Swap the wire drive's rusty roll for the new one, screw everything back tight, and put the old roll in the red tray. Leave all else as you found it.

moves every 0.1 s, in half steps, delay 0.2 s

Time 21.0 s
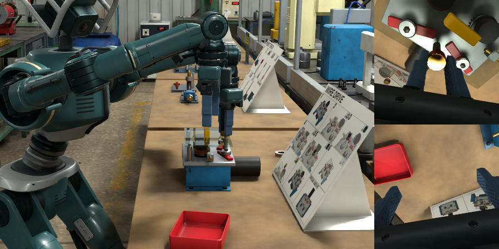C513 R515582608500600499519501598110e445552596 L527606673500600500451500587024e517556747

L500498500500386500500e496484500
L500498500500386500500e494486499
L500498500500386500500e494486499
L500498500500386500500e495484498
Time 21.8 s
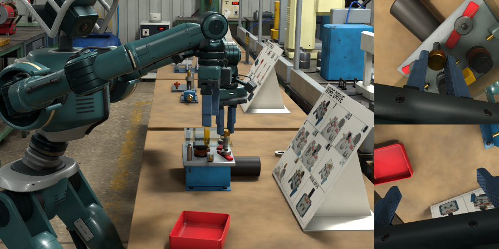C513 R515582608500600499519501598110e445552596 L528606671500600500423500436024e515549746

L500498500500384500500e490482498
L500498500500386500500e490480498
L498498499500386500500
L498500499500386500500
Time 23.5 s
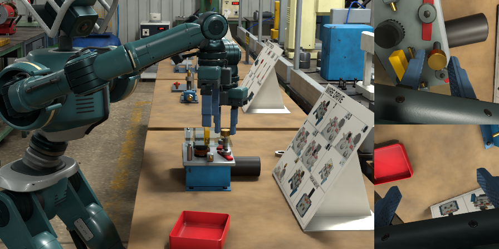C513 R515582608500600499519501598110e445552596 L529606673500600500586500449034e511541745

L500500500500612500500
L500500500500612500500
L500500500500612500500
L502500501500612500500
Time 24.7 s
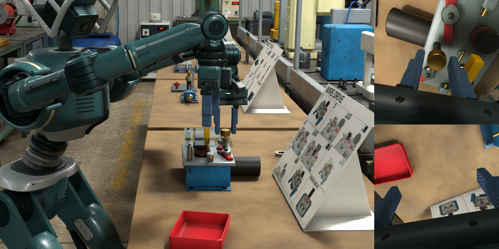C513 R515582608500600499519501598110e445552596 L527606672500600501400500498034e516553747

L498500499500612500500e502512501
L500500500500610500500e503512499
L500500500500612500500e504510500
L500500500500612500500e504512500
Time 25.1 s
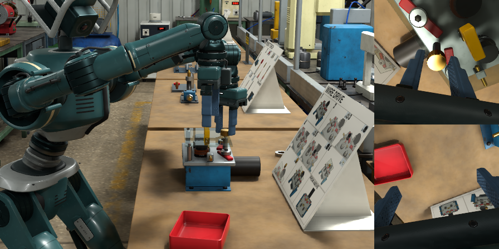C513 R515582608500600499519501598110e445553596 L527606673500600500434500575034e517555747

L500500500500604500465e503510499
L499502502500562500500
L498500499500506500500
L500498500500448500500
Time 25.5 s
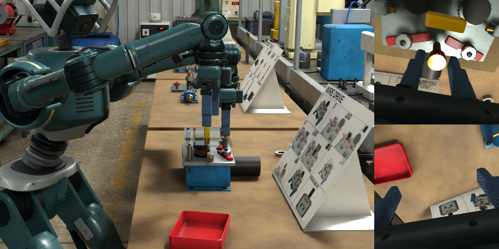C513 R515582608500600499519501598110e445552596 L528606674501600500511500599034e518558747

L500498500500406500500
L500498500500390500500
L500498500500386500500
L500498500500386500500e494482499
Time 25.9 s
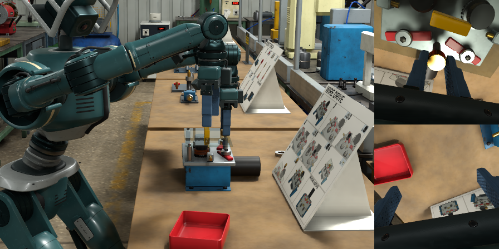C513 R515582608500600499519501598110e445552596 L527606673501600500481500598025e517557747

L498498499500386500500e493480501
L498498499500386500500e496484500
L497498501500384500500e496484500
L500498500500386500500e496484500
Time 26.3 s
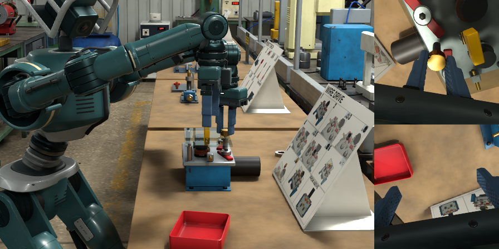C513 R515582608500600499519501598110e445553596 L527606672500600500412500548025e516554747

L500498500500386500500e496486500
L498498499500386500500e494484499
L498498499500386500500e494482499
L498498499500386500500e494482499
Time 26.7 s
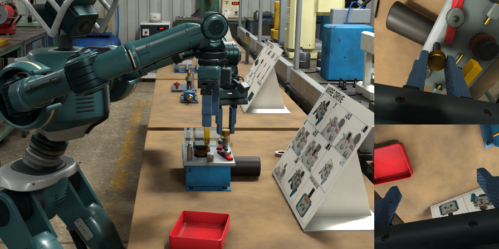C513 R515582608500600499519501598110e445552596 L528606671500600500407500463025e516551746

L500498500500386500500e492482499
L500498500500386500500
L499498502500386500500
L500496500500386500500
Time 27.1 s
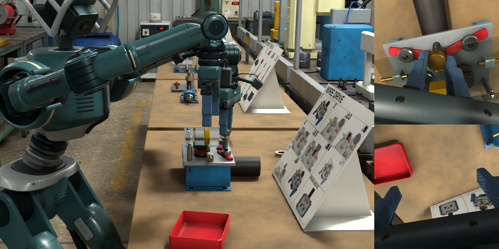C513 R515582608500600499519501598110e445552596 L529605671500600500470500405025e514547746

L500494500500386500500
L500494500500384500500
L499492502500384500500e483470494
L500490500500386500500
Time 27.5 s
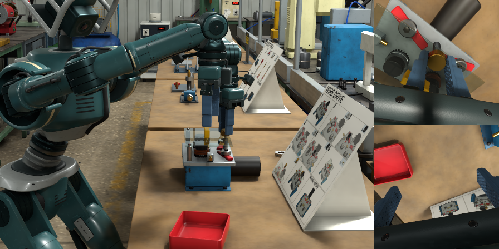C513 R515582608500600499519501598110e445552596 L530605672500600500554500416025e512543746

L500496500500394500500
L500500500500434500500
L500500500502478501500
hold
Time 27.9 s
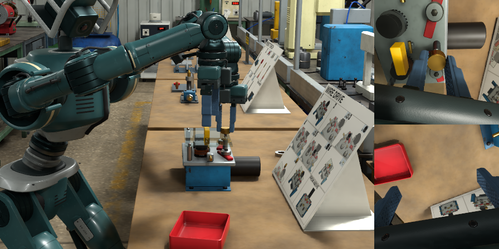C513 R515582608500600499519501598110e445552596 L530604673500600499599500487025e509537744

L500500500
R500502504500498500460 L499496502498502499500
R501504527500496500460e498488504 L500480504498508499500
R500510553500496500460e501484507 L501464513500516500500
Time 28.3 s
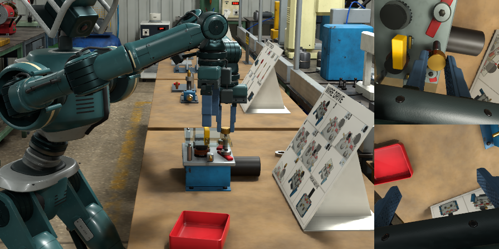C513 R515582608500600499519501598110e445552596 L529604673500600500600500496025e508537744

R499514576500494500465e508492512 L500466544500534500500
R499516590500492500500 L500482577500550500500
R501514595500492500500 L499500594502556501500
R500514597500492500500 L497512599502558501500
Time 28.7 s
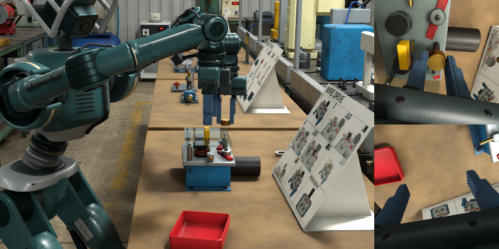C513 R515584618500600499515501599079e446550597 L529598677500600499598500482025e508535749

R499516594500492500500 L500516598500558500500
R499516594502492501500 L501516599500558500500
R499516594502492501500 L500526597502558501500
R500518592500492500500 L498538593502558501500e482538584
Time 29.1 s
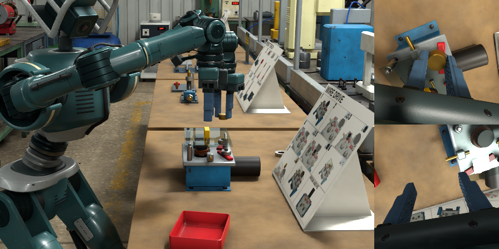C513 R515587640500600498509502600062e452551603 L529600699500600499581499441025e508539771

R498518591500490500500 L497558580502558501500e483542571
R497518591501490498500 L500574564500560500500e488546556
R498516574503494499500 L502588545500560500500
R500512555502496501500 L503592528500558500500
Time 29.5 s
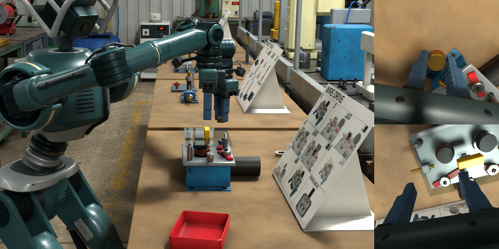C513 R515591661500600498502502600062e458551613 L529609718500600499547500412025e505548790

R500508529 L501586512501550498500
L498574504501538498500
L498552499500520500500
L501532498
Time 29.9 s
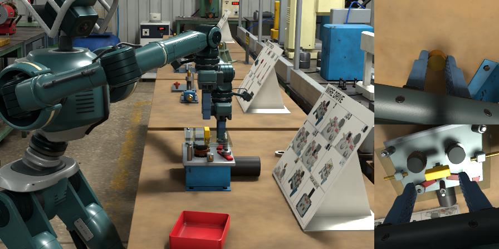C513 R514594673500600499499501600062e462552620 L529629725500600500505500400025e505558795

L500514500
L500504500500500500515
hold
hold
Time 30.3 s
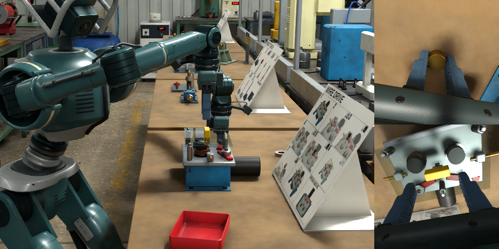C513 R514594673500600499499501600062e462552620 L529637725500600500496500400025e506561795

hold
hold
hold
R504518502 L499476502500504500500
R505538502 L499450502500514500506e490480508
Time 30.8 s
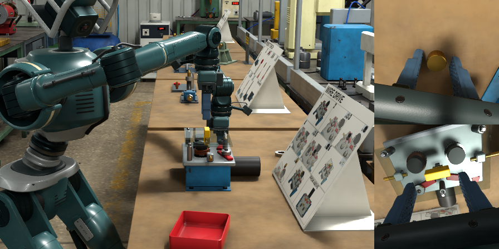C513 R514594673500600499499501600062e462552620 L529637725499600500496500400040e506561794

R504546500500498500500 L501430498498544499500e488474508
R505544498 L501418498500572500500
R504538500 L501414498500584500500
R502530501 L501418498500582500500
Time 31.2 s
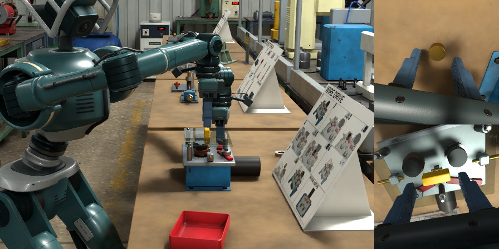C513 R515601673500600499498501600062e463555619 L529627725500600499480499402046e505558796

R500516500 L500436500500566500500
R500504500500500500460 L498454499500550500500
R502500501500500500460 L500476500500526500500
R501500503500500500460
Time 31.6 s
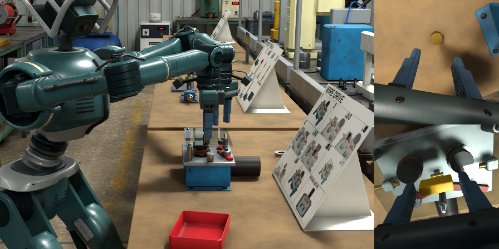C513 R516607673500600499498501600062e464559619 L528610725500600500429500430046e503554797

R500500500500500500460 L500500500
R500500500500500500460 L500500500502500501500
R500500500500500500490
R500500500500500500490
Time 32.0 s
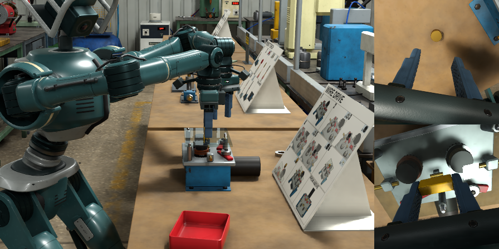C513 R516607673500600499498501600044e464559619 L528607725500600499421500439046e503553797

R500500500500500500490
hold
hold
R500486500
R501470498
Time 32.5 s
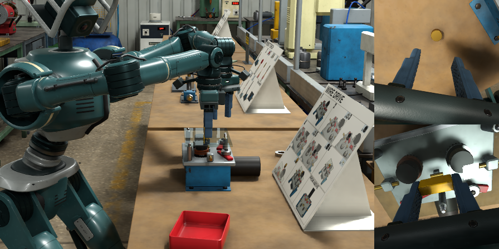C513 R516607673500600499498501600043e464559619 L528607725500600500421500439046e503553796

R500456491
R499452473498502499500 L497500497500506500505
R498464440500504500500 L494496475500536500500e508486482
R496480411500504500500 L486494452500570500500e516482464
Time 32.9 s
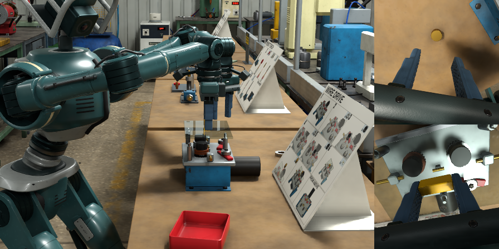C513 R516600672501600499498501600043e463556619 L528607725500600500420500439046e503553796

R497494395500504500500 L482494437500590500497e523486453
R497500395 L480494432500600500500e526490446
R497500400500504500500 L480494432498602499500e525490443
R499500399 L480494432498602499500e522494442
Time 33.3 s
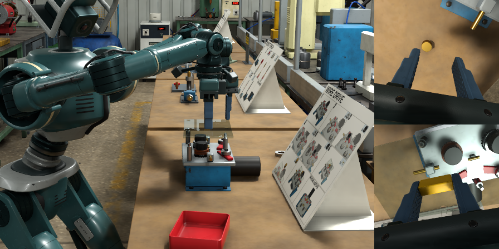C513 R515596652501600499501501600043e457555609 L524605714500600501400500491048e506550789

R499498399500504500500 L481494430500604500500e522496437
R498498398499504502500 L484492429500604500500e521498435
R495496399497504501500 L483490431499604502500e518500436
R496496402498504499500 L482490433500604500500e514504436
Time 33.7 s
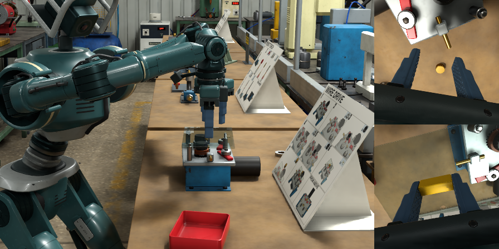C513 R515596629501600499504501600043e449556598 L520604699500600501424500565048e511549776

R498496416500504500500 L482494433500604500500e512506435
R499498438 L481496435500602500500e509506436
R500498467 L482494433498604499500e505508434
L484494434498604499500e503510435
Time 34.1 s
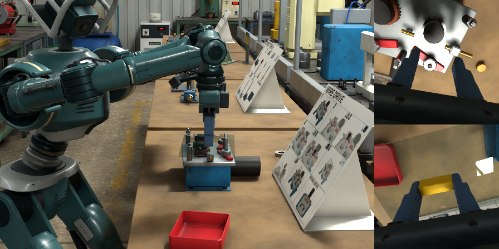C513 R514596609500600499507501600043e443557592 L516602685500600501494499600048e515549761

L482498433500604500500e500512432
L483506435500602500500e497514433
L488528449500594500500e501524450
L492546468500580500500
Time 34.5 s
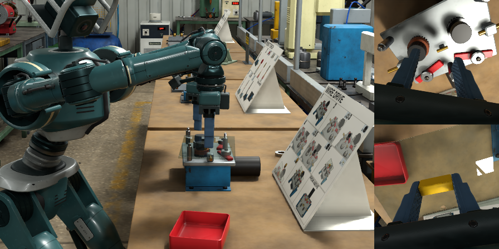C513 R514596607500600499507501600043e443557591 L513602670500600500567500574048e515551745

L498550486500546500500
R500500500 L500542496498516499500
L500524500
hold
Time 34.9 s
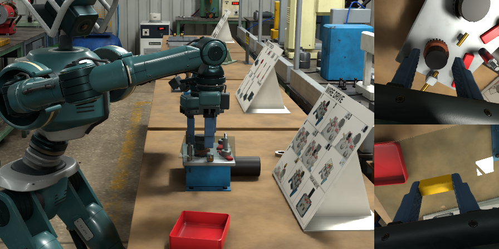C513 R514596607500600499507501600043e443557591 L512611663500600501594500534048e516558737

hold
hold
L500500500500500500492
L501500498500498500460
L501500498500496500460
